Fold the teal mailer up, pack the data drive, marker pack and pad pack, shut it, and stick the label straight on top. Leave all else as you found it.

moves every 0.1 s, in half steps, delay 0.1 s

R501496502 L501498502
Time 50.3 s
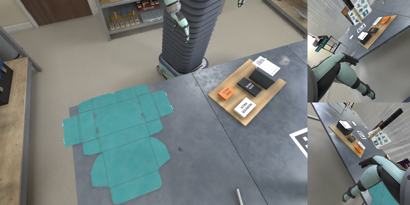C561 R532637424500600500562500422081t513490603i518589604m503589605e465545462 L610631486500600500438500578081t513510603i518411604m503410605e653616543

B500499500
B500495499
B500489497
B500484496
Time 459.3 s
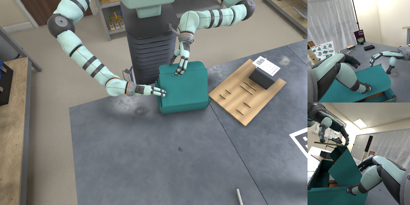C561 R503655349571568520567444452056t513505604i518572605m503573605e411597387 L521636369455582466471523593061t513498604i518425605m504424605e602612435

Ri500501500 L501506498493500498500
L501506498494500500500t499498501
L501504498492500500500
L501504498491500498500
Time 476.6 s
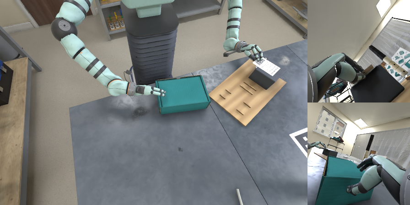C561 R503662353571568520567444452056t513505604i518574605m503573605e411601388 L634659402545525414489597522000t513468605i518456606m503456606e614627502

Lt502480490i498516493m500506496
hold
Li497514494
L499494502m501504498
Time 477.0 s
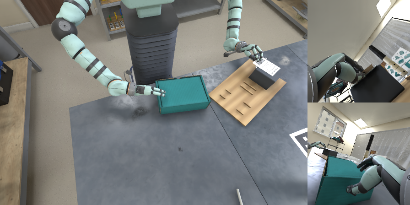C561 R503662353571568520567444452056t513505604i518574605m503573605e411601388 L635659402545524414489597522000t513466604i519458605m503458604e614627502

L499490502
L499488502
L499488502
L499486502
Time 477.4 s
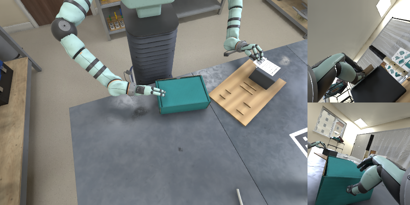C561 R503662353571568520567444452056t513505604i518574605m503573605e411601388 L635658402545525414489597522000t513466604i517459605m503458604e614626503

L498486501
L498486501
L499484502
L501484502
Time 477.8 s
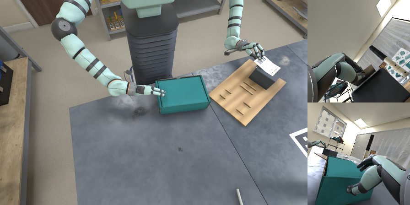C561 R503662353571568520567444452056t513505604i518574605m503573605e411601388 L635656401545525414489597522000t513466604i517459605m504458604e615625503

L500484500
L499486498
L500486500
L500486500
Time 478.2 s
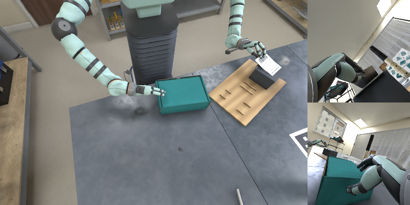C561 R503662353571568520567444452056t513505604i518574605m503573605e411601388 L635653401545525414489597522000t513466604i517459605m503457604e615623504

L500486500
L500486500
L500488500
L500490500
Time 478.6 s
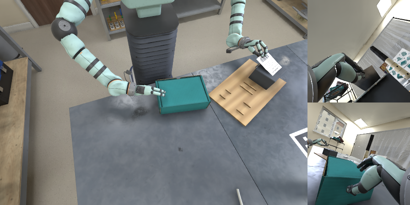C561 R503662353571568520567444452056t513505604i518574605m503573605e411601388 L635651401545525414489597522000t512466604i517459605m503457604e616622504

hold
hold
L498496501
hold
L494484502498502501500
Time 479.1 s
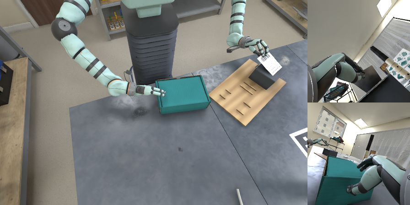C561 R503662353571568520567444452056t513505604i518574605m503573605e411601388 L636650400545525414489597522000t512466604i517459605m503457604e616621504

L487464499498504501500
L483458498500506500500
L479466497499506502500
L476476496499506502500
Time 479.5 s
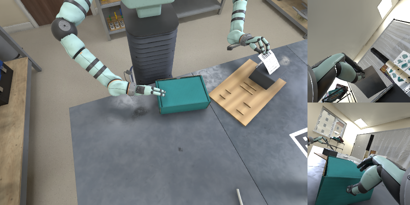C561 R503662353571568520567444452056t513505604i518574605m503573605e411601388 L633644400542524413489597522000t512466604i517459605m503457604e618618505

L472484495498508501500
L465488493498508501500
L460490490500506500500
L454490490500508500500
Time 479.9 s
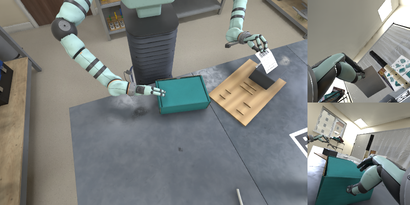C561 R503662353571568520567444452056t513505604i518574605m503573605e411601388 L628641399538524411488597521000t512466604i517459605m503457604e618617505

L449490489499508502500
L446492485499508502500
L444494484498508501500
L440494483498508501500e496516478
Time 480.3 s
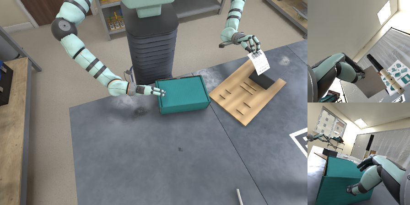C561 R503662353571568520567444452056t513505604i518574605m503573605e411601388 L616640395533524409488597522000t512466604i517459605m503457604e617620504

L437494482501510502500
L435494480501510502500
L433494481499510502500
L433494481499510502500
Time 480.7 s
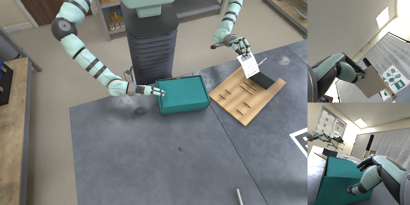C561 R503662353571568520567444452056t513505604i518574605m503573605e411601388 L602639391527524407489597522000t512466604i517459605m503457604e616625499

L437494482498510501500
L438496484498510501500e490522470
L437498482501510502500
L439498481501510502500
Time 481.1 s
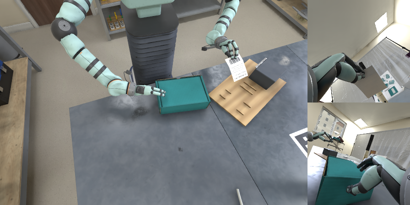C561 R503662353571568520567444452056t513505604i518574605m503573605e411602388 L588639386520523405489597521000t512466604i517459605m503457604e612631494

L439498481499512502500
L439500481499512502500
L441500481499510502500e482518465
L443500482499510502500
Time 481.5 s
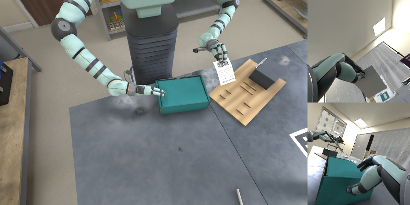C561 R503662353571568520567444452056t513505604i518574605m503573605e411602388 L574639381512523403489597522000t512466604i517459605m503457604e608637487

L445502482501512502500
L448504483501512502500
L448502485499510502500
L448502485499508502500
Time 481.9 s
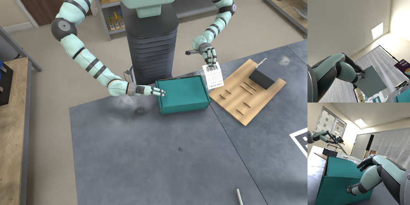C561 R503662353571568520567444452056t513505604i518574605m503573605e411601388 L561640376504522403489597522000t512466604i517459605m503457604e604641480

L450502484501508502500
L451502486500510500500e485508467
L453502488498510501500
L456502489501508502500
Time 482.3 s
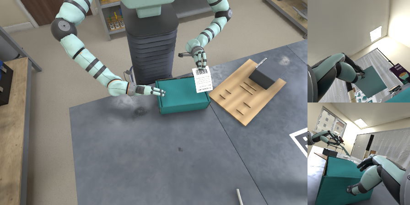C561 R503662353571568520567444452056t513505604i518574605m503573605e411601388 L551641373498522402489597522000t512466604i517459605m503457604e598644473

L456504489501506502500
L456506491
L456506491500504500500
L458508491500506500500
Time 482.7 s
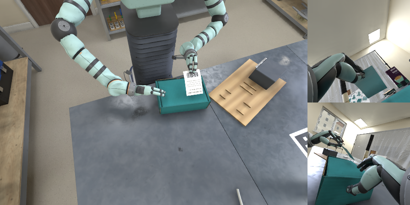C561 R503662353571568520567444452056t513505604i518574605m503573605e411601388 L540643370493521403489597522000t512466604i517459605m503457604e592647468

L459512493
L468508496501504502500
hold
L498498501500500500500
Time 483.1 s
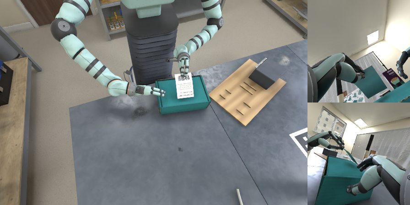C561 R503662353571568520567444452056t513505604i518574605m503573605e411602388 L531646367490521403489597522000t512466604i517459605m503457604e587650465

hold
hold
hold
hold
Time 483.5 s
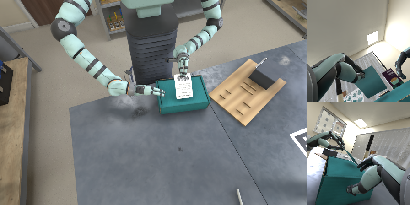C561 R503662353571568520567444452056t513505604i518574605m503573605e411602388 L531646367490521403489597522000t512466604i517459605m503457604e586650465

L503498503
hold
hold
Lt504482492i499512494
hold
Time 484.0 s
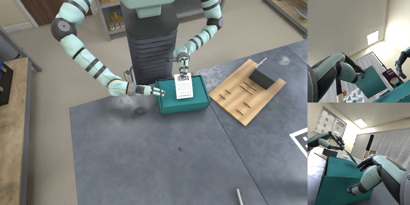C561 R503662353571568520567444452056t513505604i518574605m503573605e411602388 L531646367490521403489597522000t512466604i517459605m503457604e586650465

R499494502t500504500i500496500m500497500
R494482502t500506500i500494500m500495500 L500498500e502496491
R490466501t500506500i500494500 L499500498
R490458503t500505500i500494500m500495500 L499504496
